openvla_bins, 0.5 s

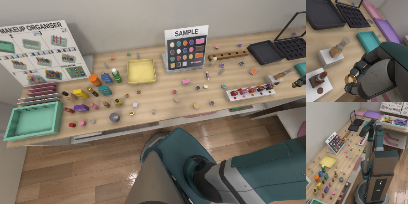R 724 -90 537, 0 36 93, 81 -55 21, 14, tips 16 33 125, 21 65 126, 4 59 125. Base. Head 52 69. Camera 606, 0 -36 -93

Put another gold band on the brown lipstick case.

129 129 128 128 128 128 1 128 128 128 128 128 128 128 128 128 128 128 154 128 128
